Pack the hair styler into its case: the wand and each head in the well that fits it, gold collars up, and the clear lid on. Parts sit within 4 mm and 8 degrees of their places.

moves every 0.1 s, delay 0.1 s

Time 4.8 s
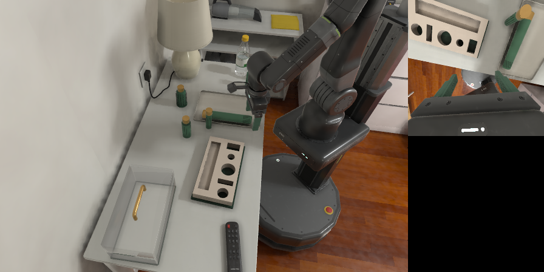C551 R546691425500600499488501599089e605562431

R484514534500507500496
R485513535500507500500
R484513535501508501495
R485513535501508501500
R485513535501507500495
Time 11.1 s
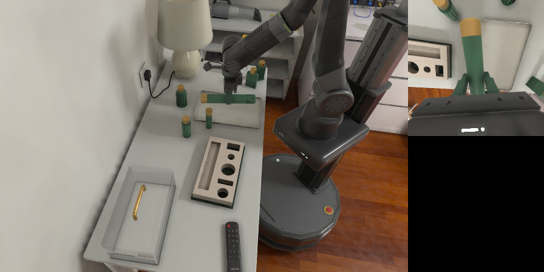C551 R527698455500600500499500600037e582567437

R495498476500484500500
R495498476500485501500
R495499476500485501500
R494499476499484500500
R494498476499484500500
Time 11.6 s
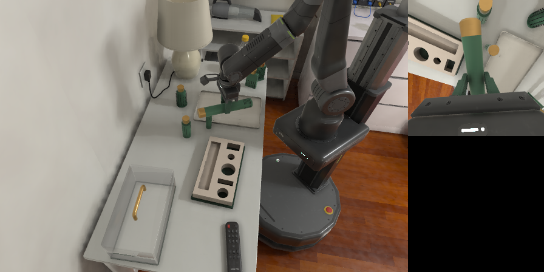C551 R524697442500600500470500595037e582567432

R495498476500484500500
R495498476500485500500
R494498476500485500500
R495498477500484500500
R495498477499484500500
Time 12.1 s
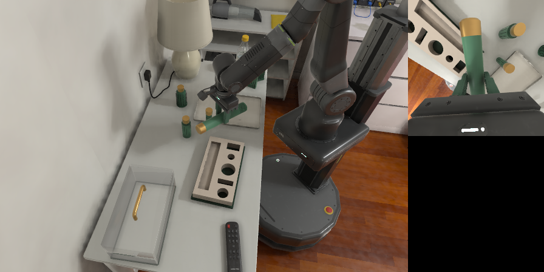C551 R520697429500600501442500582037e580568427

R494498476499485500500
R495498476500485500500
R495498476500484501500
R495498477500484501500
R495500477500485500500
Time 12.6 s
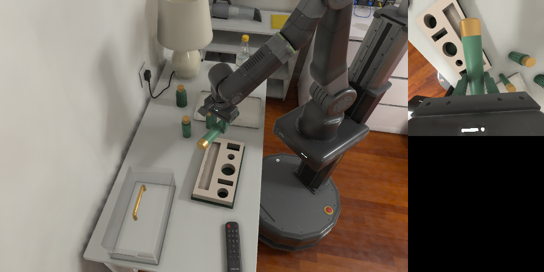C551 R517697416500600500420500560037e578569422

R494502476499485500500
R493506476499484500500
R492511477500485500500
R493520480500488500500
R493526484500490500500
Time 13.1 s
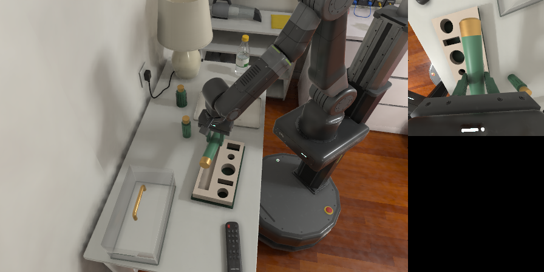C551 R512702403500600500406500535037e573573415

R494525489500493500500
R495521493499496501500
R497515496499497501500
R499511497
R500505498500499500500
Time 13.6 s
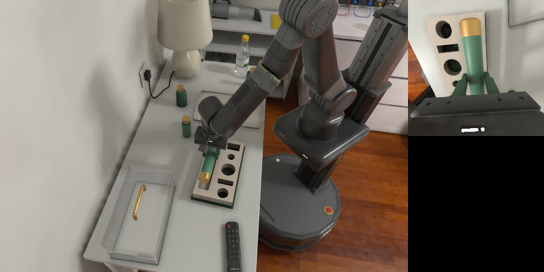C551 R509714398500600500403500525037e563580408

hold
hold
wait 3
R501501500
R501504500
R500507500500501500500
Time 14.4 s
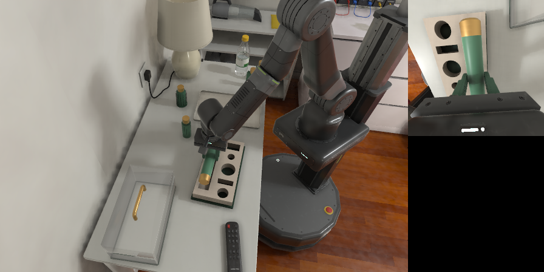C551 R509716398500600500403500524037e562581407

R500509501
R500510501
R501509500
R501506500
R501503500
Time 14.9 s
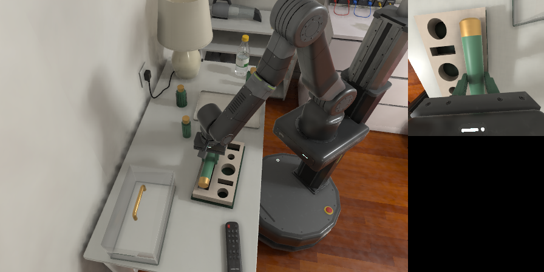C551 R509721398500600500403500525037e558584405

hold
R501499501
hold
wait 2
R501499500
hold
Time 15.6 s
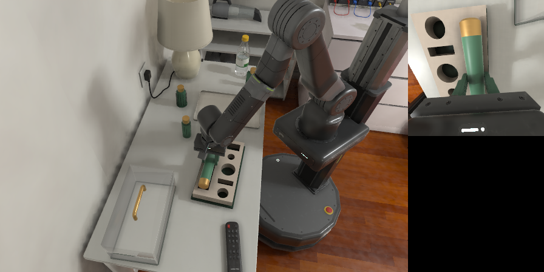C551 R509723398500600500403500525037e557585404

R501500500
R501500500
R501501500
R501501500
R501501500
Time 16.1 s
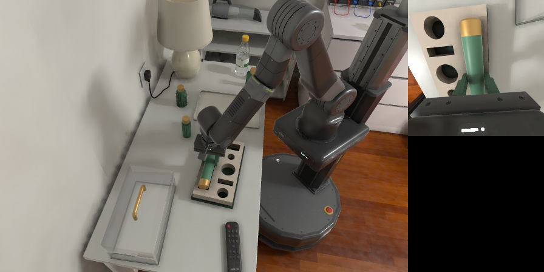C551 R509724398500600500403500525037e556586404

R500501501
R500501501
R501501500
R501501500
R501500500
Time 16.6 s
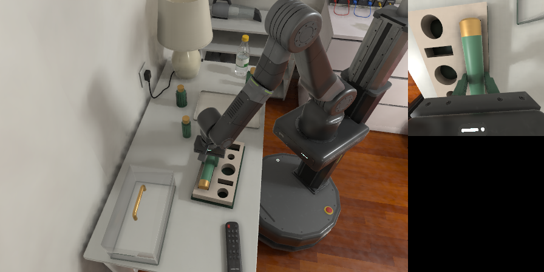C551 R509726398500600500403500525037e555587403

hold
R501499500
hold
hold
R501500500500500500514
R501499500500500500510
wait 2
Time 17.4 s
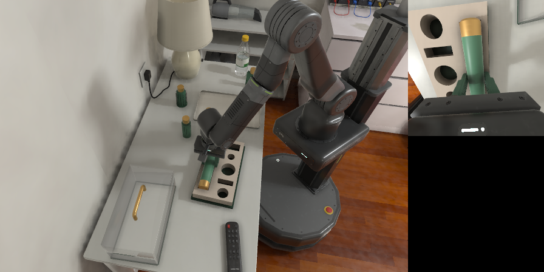C551 R509726398500600500403500525048e555587403

hold
hold
hold
hold
R501492501500500500504
R501485501
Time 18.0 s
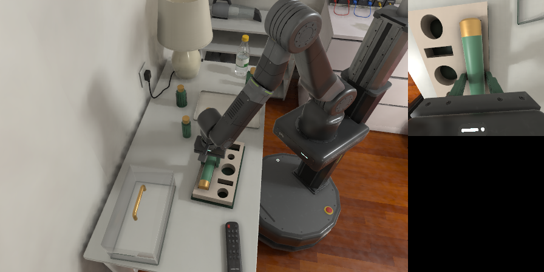C551 R509726398500600500403500525047e555587403

R500478500
R499473501500500500505
R497469507
R493469514
R489474521
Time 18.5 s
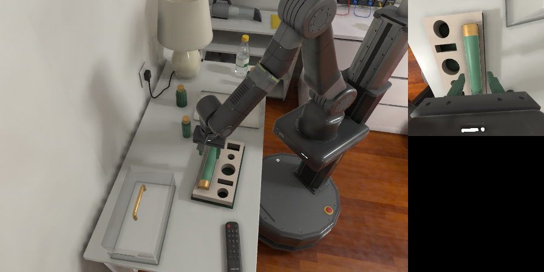C551 R508712400500600500403500525052e562580408

R487479526500500500505
R486482529
R485483529
R484485530
R485488531501499500503
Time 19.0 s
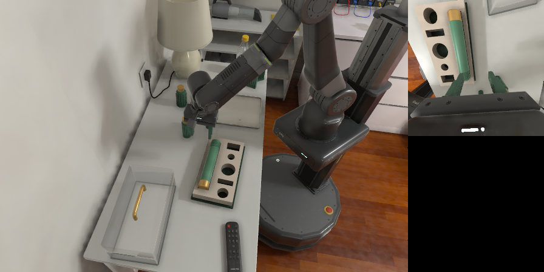C551 R499701415500600499403500525057e565576418

R485492532
R484496532
R483502532
R483506531
R486507527
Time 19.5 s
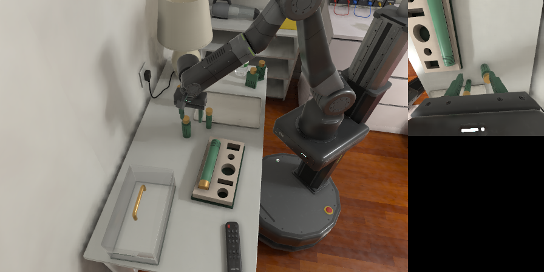C551 R490699432500600500403500524060e560578426

R489506522
R492504516
R495503511
R498501506
hold
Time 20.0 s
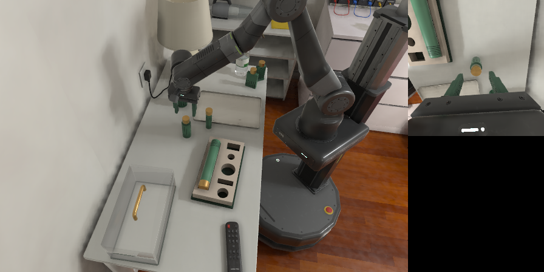C551 R485702442500600500403500524060e553582430

hold
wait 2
R502502499500500500503
R502504499500500500493
R501508499
R501510499500500500488
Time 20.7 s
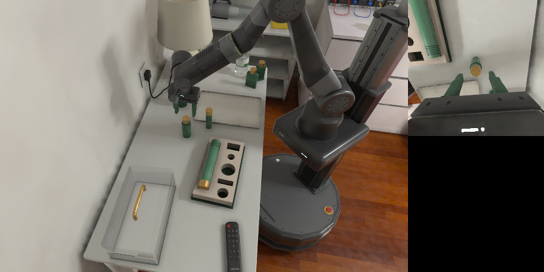C551 R485703442500600500403500524060e553583431

R501512499
R502513499500500501494
R502512499
R501510500
R501508500
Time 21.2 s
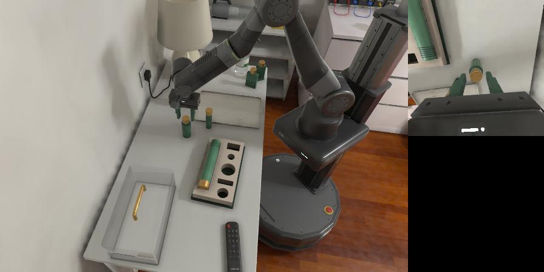C551 R485710442500600500403500524047e549586430

R501505500
hold
hold
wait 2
R502499500500500500460
R502499500500500500460
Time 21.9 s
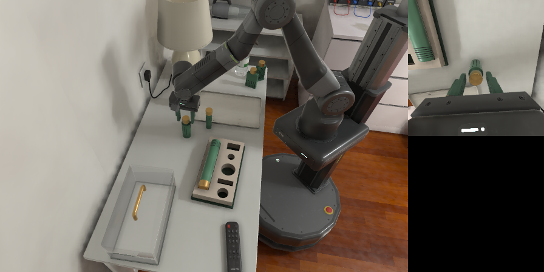C551 R485713442500600500403500524047e547587430

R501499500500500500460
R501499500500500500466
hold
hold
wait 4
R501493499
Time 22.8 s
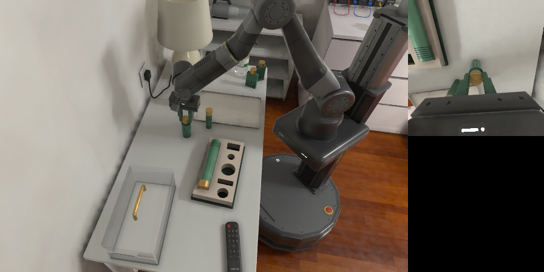C551 R485713442500600500403500524028e547587430

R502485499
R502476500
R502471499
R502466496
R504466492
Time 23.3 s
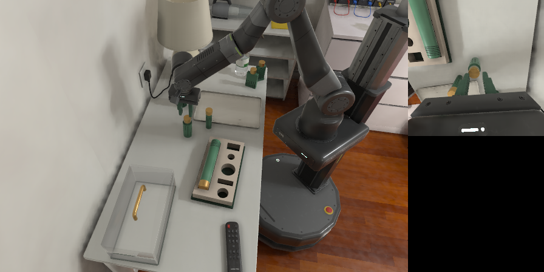C551 R485702441500600500403500524024e553583430

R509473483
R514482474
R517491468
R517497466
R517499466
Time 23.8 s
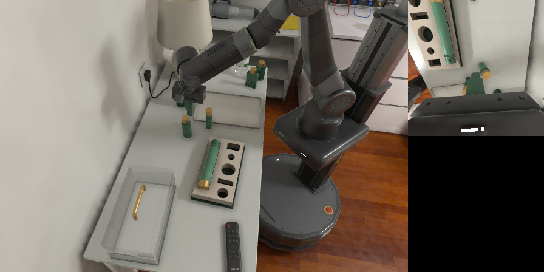C551 R491692429500600500403500524000e563576426

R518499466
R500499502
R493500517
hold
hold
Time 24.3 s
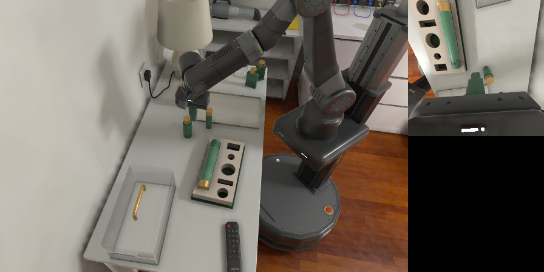C551 R493692424500600500403500524000e566575423

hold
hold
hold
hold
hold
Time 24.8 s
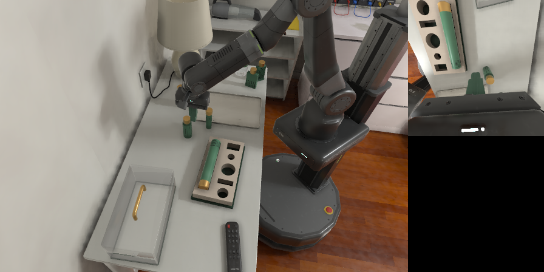C551 R493692424500600500403500524000e566575423

R500499504500500500514
R498500508500500500524
R495501513
R494502517500500500540
R493503520500500500540
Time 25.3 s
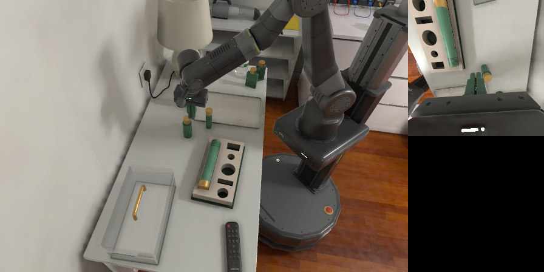C551 R491692428500600500403500524013e564576425

R493504521501500500533
R492507521
R493510519500500501503
R495512514
R496512509
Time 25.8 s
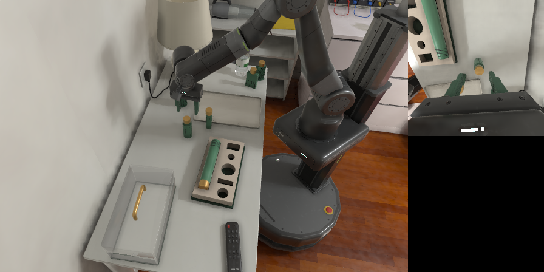C551 R487697439500600500403500524059e559579429

R498510506
R499507504
hold
R501500501500500500504
R502499500
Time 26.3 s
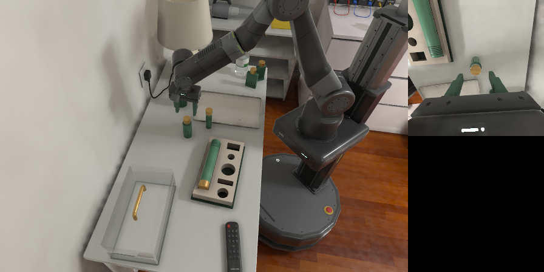C551 R485701441500600500403500524059e555581430

hold
hold
R501499500500500500504
R501499500500500500497
hold
hold
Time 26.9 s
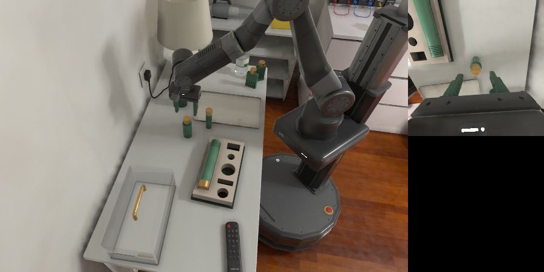C551 R486701442500600500403500524063e555581430

R502503500
R502507500
R502511500
R502514500500500500496
R501517500
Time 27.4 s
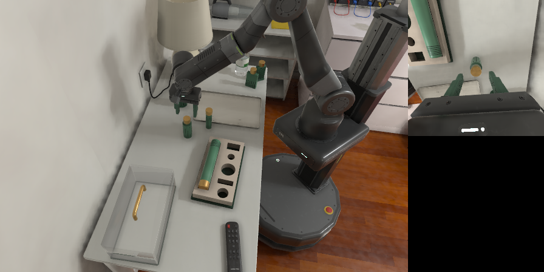C551 R486704442500600500403500524060e553582430

R501519500
R501520500
R502519499500500501497
R502517499500500501507
R501513500
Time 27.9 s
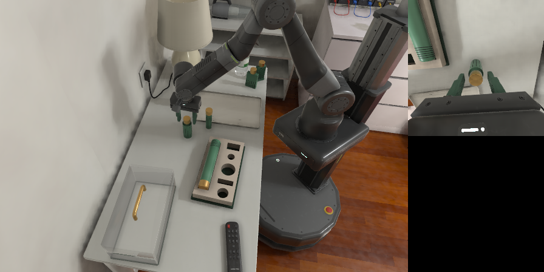C551 R486715442500600500403500524053e547587430

R501510500
R501507500
R501503500
hold
hold
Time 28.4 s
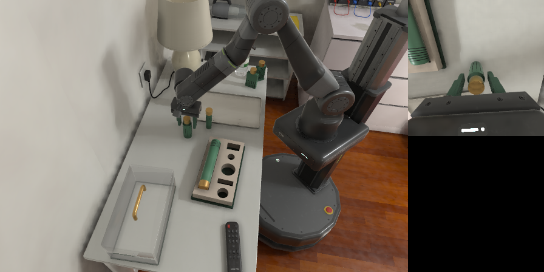C551 R486720442500600500403500524053e544590430

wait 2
R501499500500500500460
R501499500500500500460
R502499500500500500460
hold
R501499500500500500460
R501499500500500500490
R501499500500500500490
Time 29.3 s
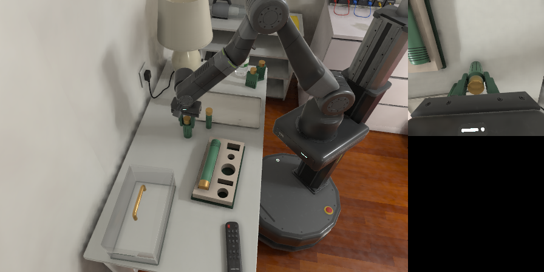C551 R486720442500600500403500524036e544590430

R501499499500500500490
hold
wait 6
R502498500
R502497500
R501496500
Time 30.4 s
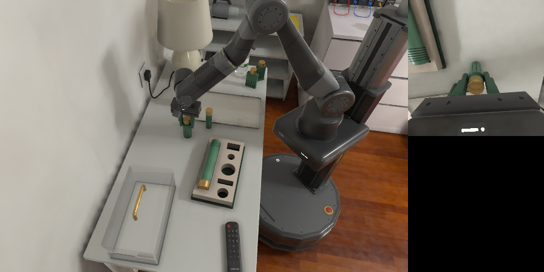C551 R486720442500600500403500524036e544590430

R501495500
R501495500
R501495500
R501496500
R501497500
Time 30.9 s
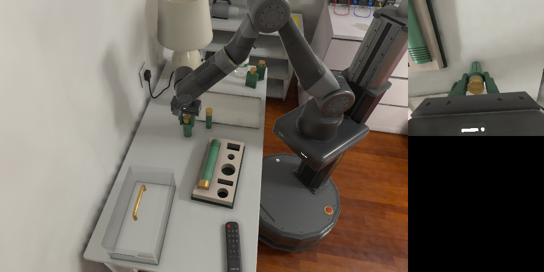C551 R486718442500600500403500524036e545589430

hold
hold
R501493500
R501486500
R502479500
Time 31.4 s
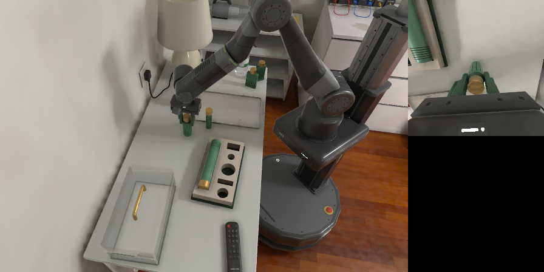C551 R486716442500600500403500524036e546588430

R502475499
R502470497
R503469495
R507473487
R511479479
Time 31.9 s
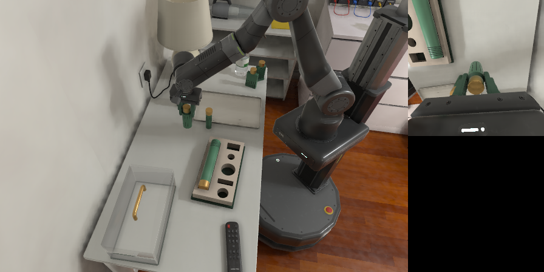C551 R486701440500600500403500524036e554582430

R513487474
R514494471
R515498470
R515499470
R515499470
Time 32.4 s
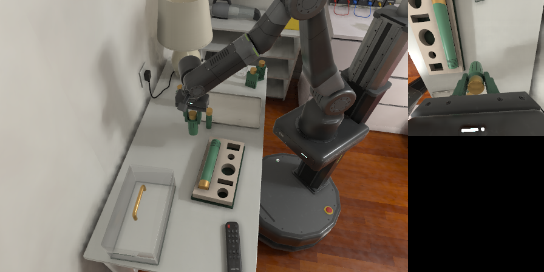C551 R493697425500600501403500524036e562577424

R516499469
R516499469
R515499470
R515499470
R515499470500500500500
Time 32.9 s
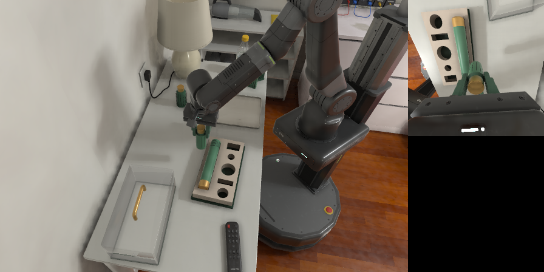C551 R501697408500600501403500524036e568575417

R514499470
R514499470
R515499470
R515499471
R515499471
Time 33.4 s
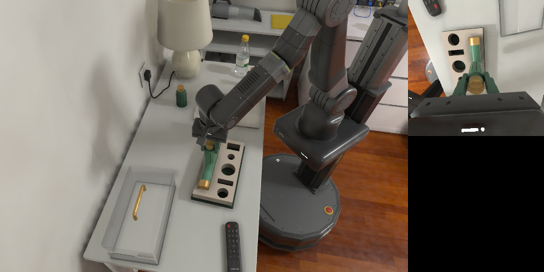C551 R509697391500600501403500524036e573574410

R515499470
R514499470
R514501471
R514506473
R512512476
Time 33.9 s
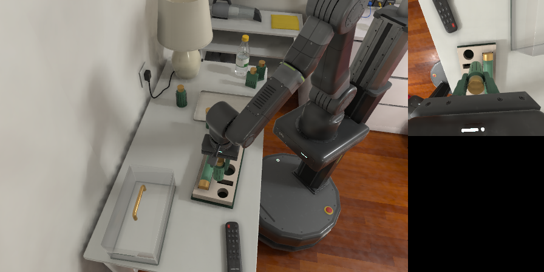C551 R516698375500600501403500524036e576575403

R508516483
R505518490
R504515495
R503511497
R502505499
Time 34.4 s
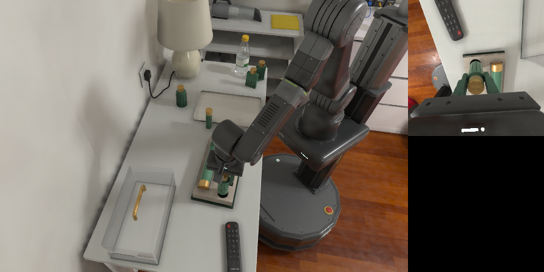C551 R520706367500600501403500524036e574578396

R501501500
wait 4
R500499502
hold
hold
hold
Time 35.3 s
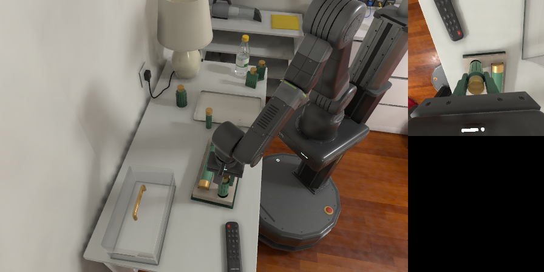C551 R520707367500600501403500524036e574579395

R501500500
R501502501
R501504501
R500505501
R500505501
R500505501
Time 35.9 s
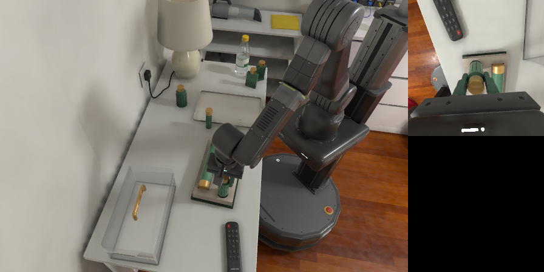C551 R520710367500600501403500524036e573580394

R501504501
R501504501
R501504500
R500504500
R500504500
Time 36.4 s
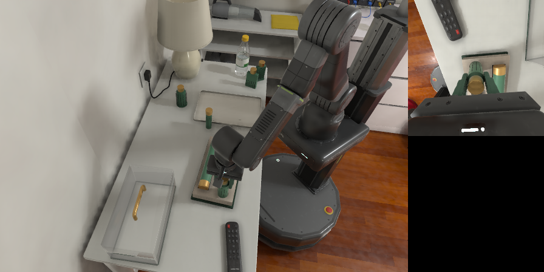C551 R520712367500600501403500524036e571581393

R501504501
R501504501
R501504500
R501505500
R501505500
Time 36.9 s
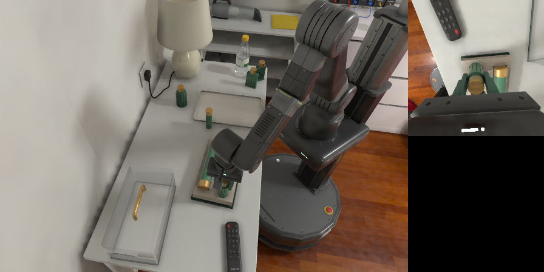C551 R520715367500600501403500524036e570582392

R500504501
R500504501
R501505501
R501505501
R501499501
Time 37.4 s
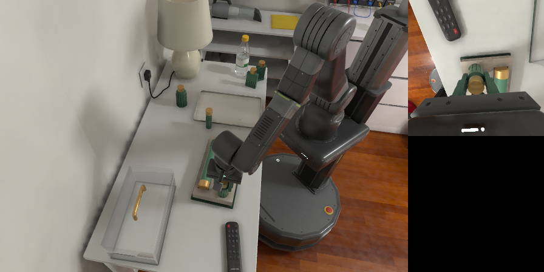C551 R520717367500600500403500524036e569584390

hold
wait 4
R501500500500500500515
hold
hold
hold
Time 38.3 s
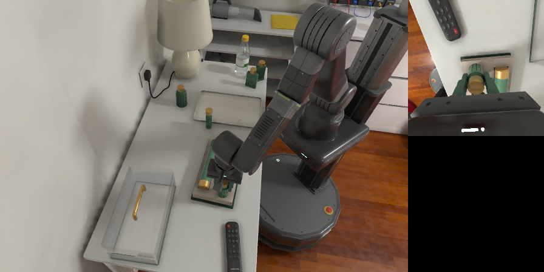C551 R520717367500600501403500524036e569584390

hold
hold
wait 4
R500492501500500500504
R500482501
R501472500
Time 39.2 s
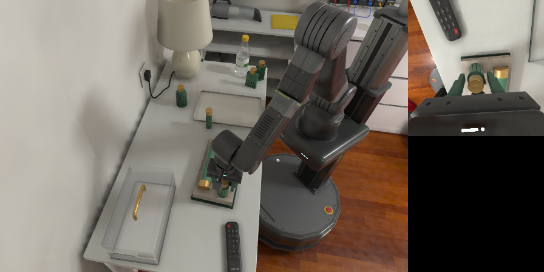C551 R520715367500600501403500524051e569583391

R501465501
R503462510500501500500
R506465521
R510478533500501500500
R512491541500502500503
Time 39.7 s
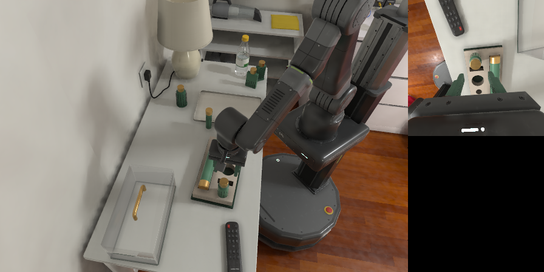C551 R521697373500600500403500525055e579574401

R513497545500502500500
R513499546500502500500
R513499547501503500500
R513499546501503500503
R514499546500502500500
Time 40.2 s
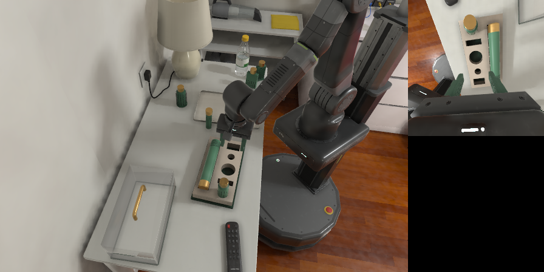C551 R528696398500600500405500530061e586568415

R514499545500502500500
R514499545501502500500
R513499545501502500500
R512500545501502500500
R512500546501502500504
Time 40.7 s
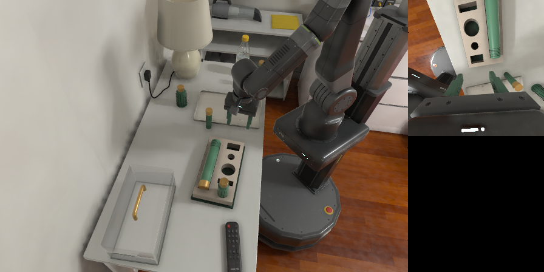C551 R536696423500600500406500533061e592565426

R512500546501502500500
R513500546500502500505
R513500545501503500500
R512499545501503500500
R512499545501502500500
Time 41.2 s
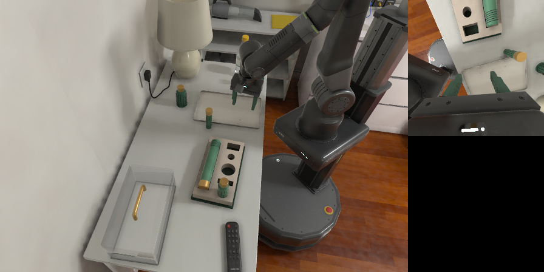C551 R543696448500600500407500538066e596563434

R513499546501502500503
R513499546501502500500
R513500546501502500500
R512500546501502500500
R511500546501502500503
